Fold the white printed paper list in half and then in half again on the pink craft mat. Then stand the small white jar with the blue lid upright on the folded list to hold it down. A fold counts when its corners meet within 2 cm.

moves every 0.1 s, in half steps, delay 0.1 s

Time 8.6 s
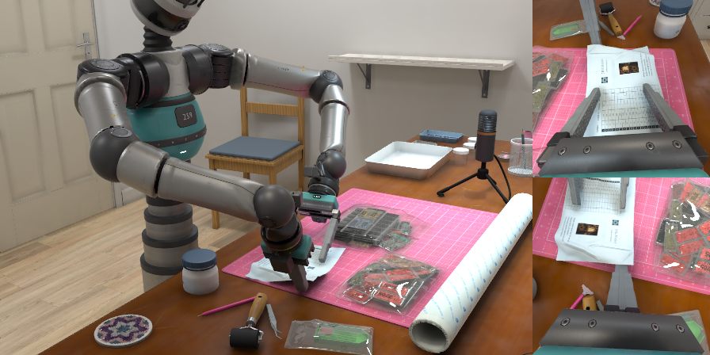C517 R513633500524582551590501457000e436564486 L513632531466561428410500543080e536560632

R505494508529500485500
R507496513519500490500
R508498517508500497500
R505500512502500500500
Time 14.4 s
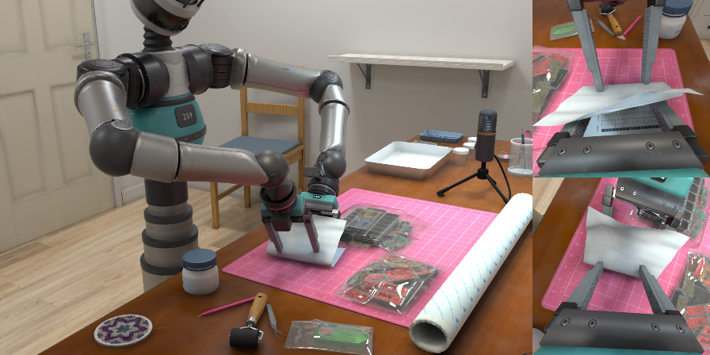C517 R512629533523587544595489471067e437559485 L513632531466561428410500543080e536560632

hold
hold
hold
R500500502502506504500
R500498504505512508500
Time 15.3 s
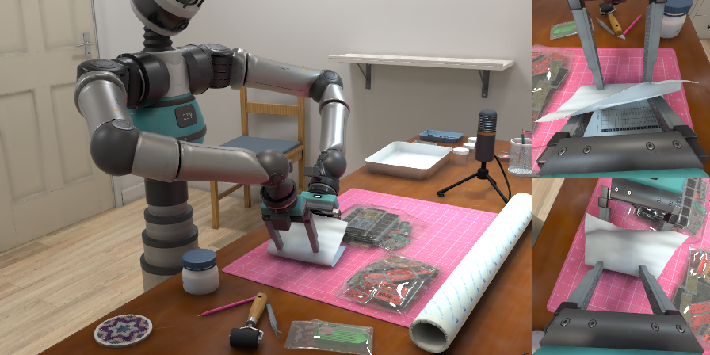C517 R512628534522587544594493466067e438559485 L514631533466562429410500543080e537559634

R500500500500500500490 L521480546506500497500
R500502500500500502500 L528474557508500497500
R500506502495498511510 L531462563508500497500
R498512502488496519500 L531452563508502495500
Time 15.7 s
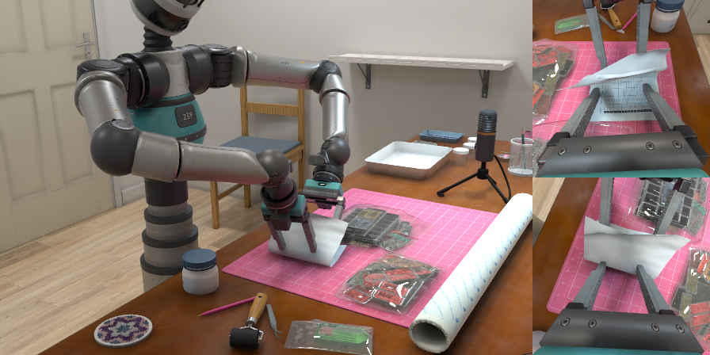C517 R512629534521587544594494466057e440559486 L519626543468566432409500542080e536552645

R500516502482498518500 L528450559508502495500
R500516500479500510500 L524454554508500497500
R500514498479500508500 L523456550508500497500
R500512500477500508500 L521458546506500497500
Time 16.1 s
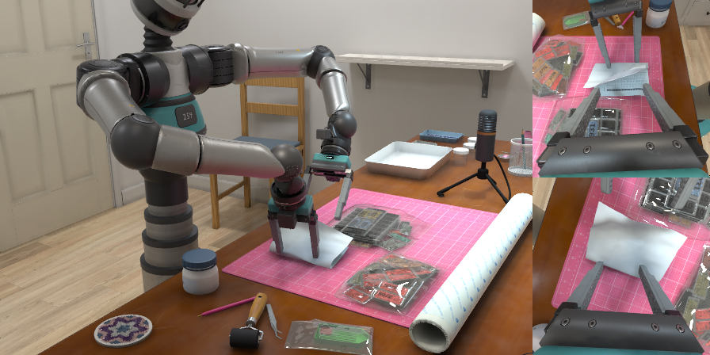C517 R512632534511594534595500468067e446557488 L524617555470570435410501543080e533546654

R500512502475500509500e521490510 L513474527e490484523
R500510502475500509500e542480522
R502510500482500506500
R502506500
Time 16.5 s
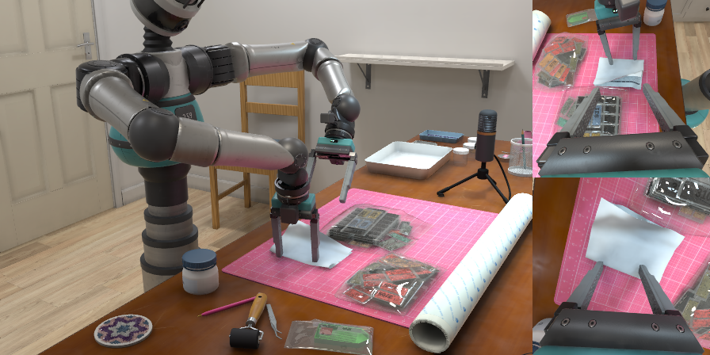C517 R512634534504599514595500468067e455553493 L527611561471572437410501543080e531542660

L500500500
hold
R498506500500500502500
hold
hold
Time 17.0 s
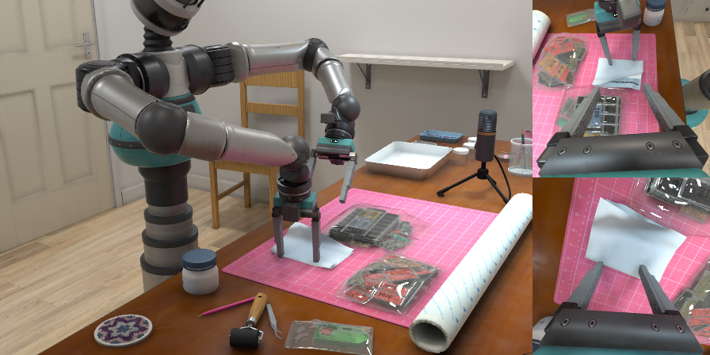C517 R512634534505599513595500468067e455553493 L527611561471572437410501543080e531543660

R498490496
R495476494
R499468494504504498500
R502470496508510495500
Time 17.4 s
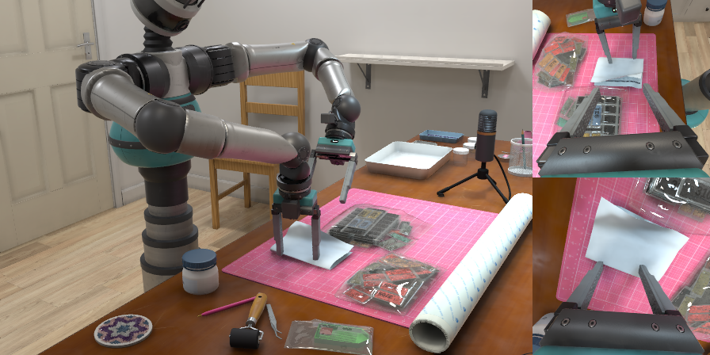C517 R512631533504599513595500468067e454551492 L527611561471572437410500543080e531543660

R504480498512516495500
R506488499515520492500
R506492499517524490500
R508492499517524490500
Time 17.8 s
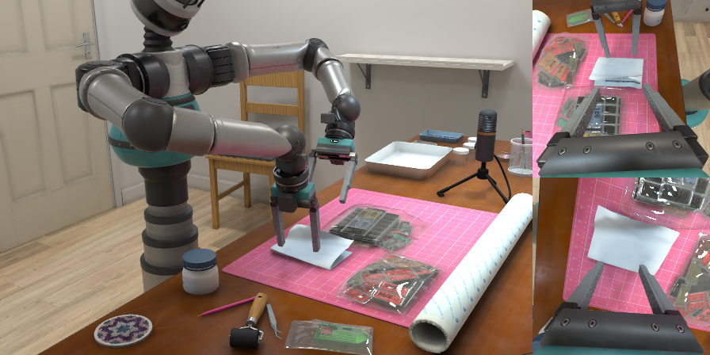C517 R513627533512597521589499455067e448551488 L527611561471572437410500543080e531543660

R508492501515522492500
R508494501515522492500
R506496499510514495500
hold
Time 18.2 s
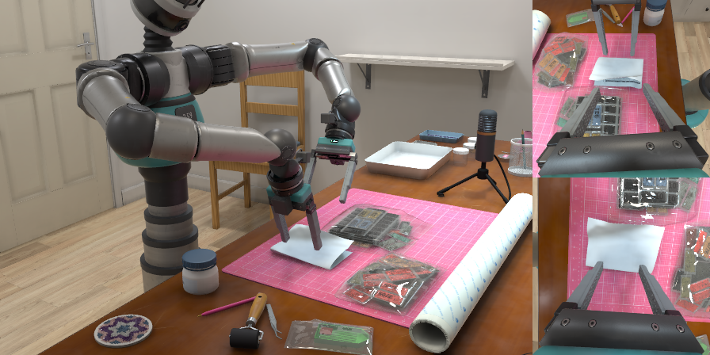C517 R515625533522593529580500441067e443553486 L527611561471572437410501543080e531543660

hold
hold
R502514502492500505500
R505528506485500510500
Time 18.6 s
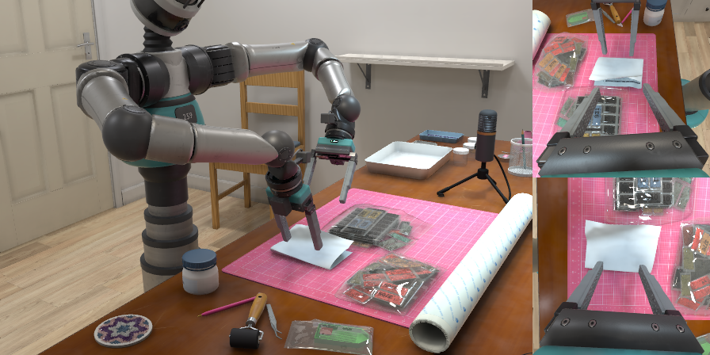C517 R515626533522593529580500440067e443553486 L527611561471572437410501543080e531543660

R505530506483500512500
R502526502483500512500
R502524502483500512500
R500522502483500512500
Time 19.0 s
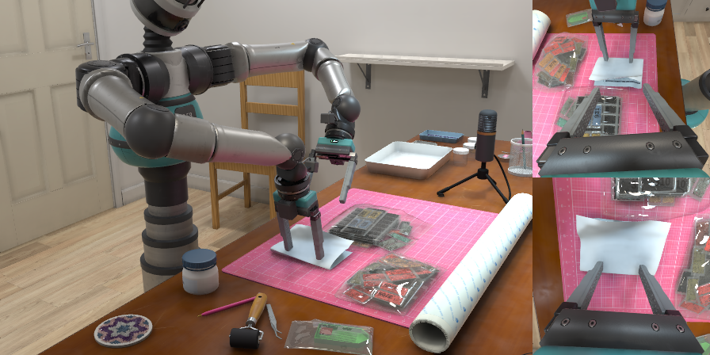C517 R516633534512598515580500441067e453553492 L527611561471572437410501543080e531543660

R500516500489500509500
R500510500496500502497
R500506500500500500509
hold
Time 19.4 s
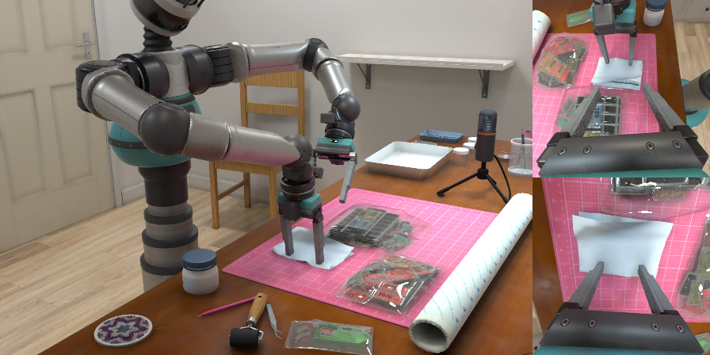C517 R516634534508599511581500441065e456553494 L527611561471572437410501543080e531542660

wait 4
R498508500
R498508500502500500514
hold
hold
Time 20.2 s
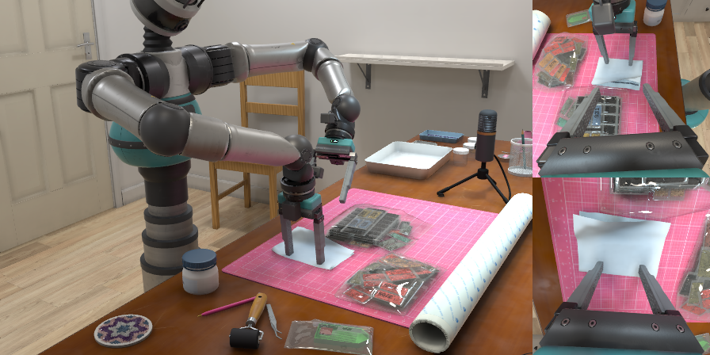C517 R516634534508599511580500441075e456554494 L527611561471572437410501543080e531543660

hold
hold
hold
R498508498500498502500
R495508490500482502500
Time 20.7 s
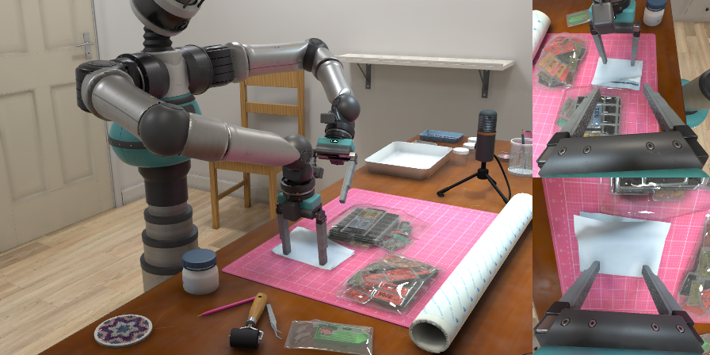C517 R516634534508599511581500441079e456554494 L527611561471572437410501543080e531543660

R492508479500462500500
R491506473502454500500
R491506473500454502500
R489506475500454502500
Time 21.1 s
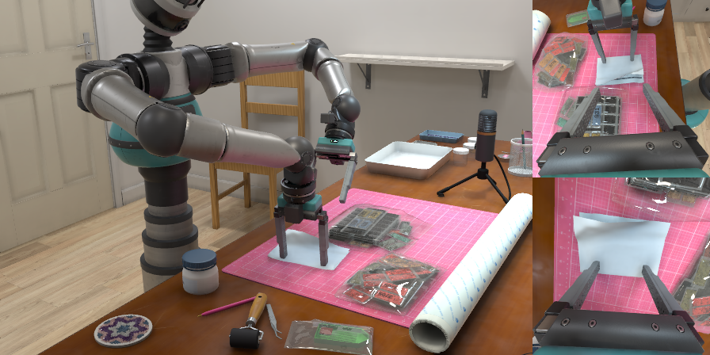C517 R515634530505599513593500464079e455553493 L527611561471572437410501543080e531543660

R490506477500454502500
R490506477500452502500
R492506479500452502500
R497506486500454502500
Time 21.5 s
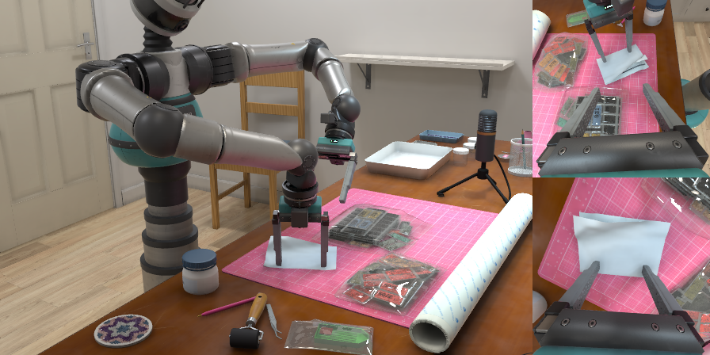C517 R513634525500599513600500499080e454554492 L527611561471572437410501543080e531543660

R503506494500454502500
R508506501502454502500
R509506507502452502500e522498516
R509506507500452502500
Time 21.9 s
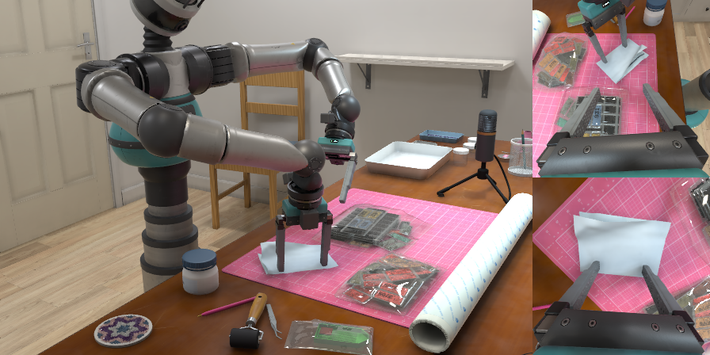C517 R515634524496599513595500532079e458553495 L527611561471572437410501543080e531542660

R509506509500452502500
R509506509500452502500
R507506509502452502500
R507506511502452502500
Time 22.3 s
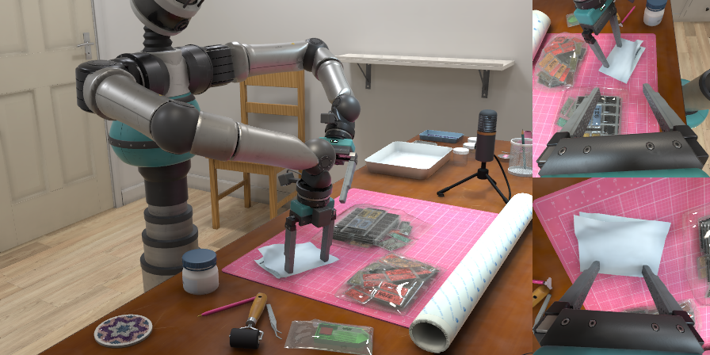C517 R517634525492599510580501560079e461553498 L527611561471572437410501543080e531542660

R505506512500452502500
R505506514500452500500
R505506514500454500500
R503506514500452502500
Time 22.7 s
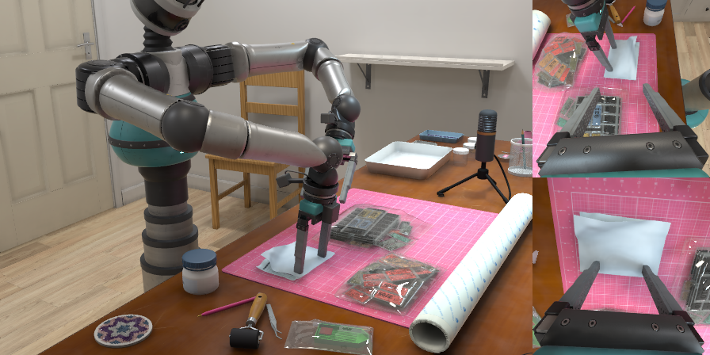C517 R519634527489599506551500586079e466554502 L527611561471572437410501543080e531542660

R503502512500456502500
R501486508500472500500
R498466502
R495450492
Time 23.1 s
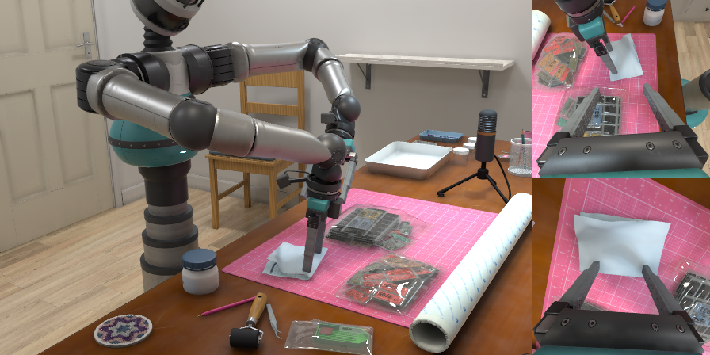C517 R519632529487599503528501596080e467552503 L527611561471572437410500543080e531542660

R492450485500504502487
R492468481504532504500
R492486481506562503476 L500502498
R489494475508574503500 L492506485500500502500
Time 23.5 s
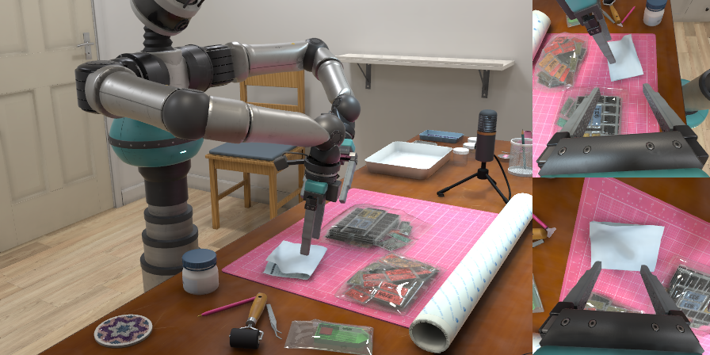C517 R518624526487599506537500593068e465549500 L527611561471572437410501543080e531542660

R487494469508576503480 L485510471496500502494
R486496463508578503500e459496468 L480514460494500503500
R488496463509578505481 L475516456494500503494
R488494463509576505500 L473518454494500503500
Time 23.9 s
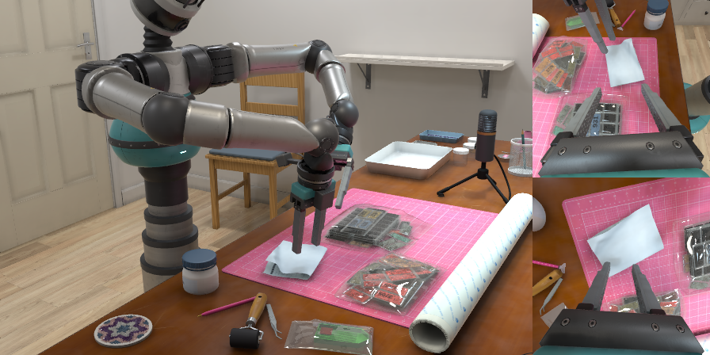C517 R515623519493598520586496550035e454548492 L524614554469569435410500543072e534544653

R488494463508576503481 L475518452492500503497
R488494461506578503500 L475518452492500503500
R488496461506576503483 L475518454494500503500
R490496463508572503500 L480514462494500503500
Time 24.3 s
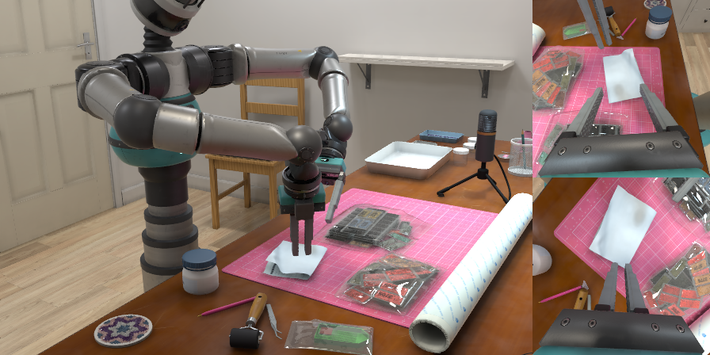C517 R513621510504596527600498493007e443548486 L518618544468565432410500543069e536548644

R491496467508564503500 L485512469494500503500
R494498481504540504500 L492508485
L498502496500500500497
R502500500
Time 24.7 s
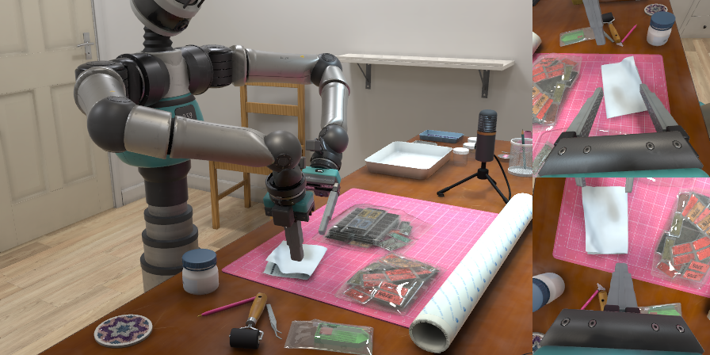C517 R511621505512595528590501457000e438548484 L515620539466563430410500543069e537551641

hold
R500500500 L500500500
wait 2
R502514500492500503500e515492505 L495516488496500502500
R504530502483500508500 L488530477492498503500
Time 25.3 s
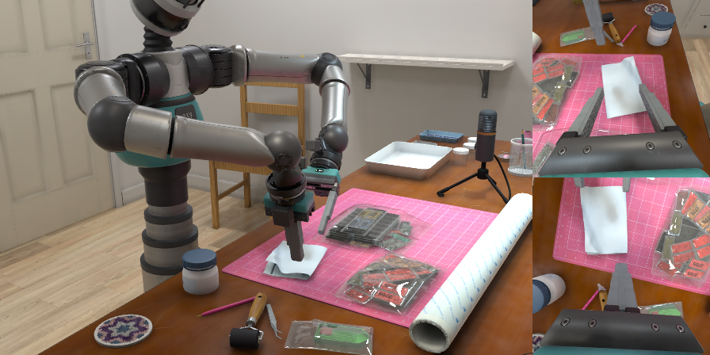C517 R511621505512595527590501457000e439548484 L515620538466563430410500543066e537552640

R506536503479500508500 L488536479492498503500
R504538502479500510500 L493536487
R504534502481500510500 L497532494498500500500
R504530502483500508500 L500528498
